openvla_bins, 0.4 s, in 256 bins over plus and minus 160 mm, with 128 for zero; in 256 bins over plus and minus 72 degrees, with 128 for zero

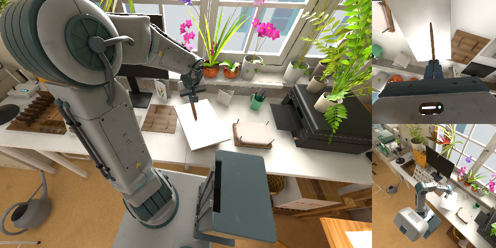R 29 -123 692, 6 33 94, -97 24 -2, 3. Base. Head -80 53. Camera 774, 0 -61 -80

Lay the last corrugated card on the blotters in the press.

216 126 131 142 134 179 0 128 128 128 128 128
